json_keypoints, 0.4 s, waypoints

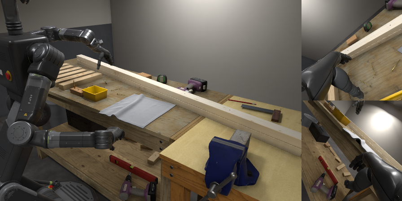R 154 -429 833, 36 21 -91, 76 50 41, 40, tips 15 19 124, 21 74 125, 4 75 125, -13 75 122, -28 77 109. L 501 4 1072, 0 0 -100, -100 0 0, 96, tips 15 12 123, 21 -106 124, 4 -106 125, -13 -106 122, -28 -104 102. Camera -490 -1189 1483, 71 58 -40, 63 -78 -1
{"right": {"points": [110.5, -453.5, 942.3, 130.9, -443.9, 820.6, 176.5, -413.5, 845.5], "thumb": [15.1, 19.1, 124.5], "index": [20.7, 73.9, 125.5], "middle": [3.7, 74.7, 125.5], "ring": [-12.8, 75.4, 121.9], "little": [-27.5, 77.3, 109.3]}, "left": {"points": [501.2, 4.6, 1191.9, 443.5, 4.6, 1071.8, 559.5, 4.3, 1072.1], "thumb": [15.1, 11.7, 123.2], "index": [21.1, -105.7, 124.2], "middle": [4.0, -106.2, 125.3], "ring": [-12.5, -106.2, 121.6], "little": [-28.1, -103.9, 102.5]}}

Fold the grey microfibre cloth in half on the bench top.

{"right": {"points": [112.8, -437.2, 1026.6, 134.6, -451.7, 905.7, 184.6, -426.1, 926.5], "thumb": [15.0, 19.3, 124.5], "index": [20.7, 74.0, 125.5], "middle": [3.8, 74.8, 125.5], "ring": [-12.8, 75.2, 121.9], "little": [-27.4, 77.2, 109.3]}, "left": {"points": [452.1, -55.8, 1176.5, 402.7, -53.6, 1055.4, 507.0, -59.0, 1057.8], "thumb": [15.2, 3.3, 124.2], "index": [21.1, -98.2, 125.4], "middle": [4.0, -93.9, 125.2], "ring": [-12.5, -97.3, 121.6], "little": [-28.1, -95.5, 106.7]}}
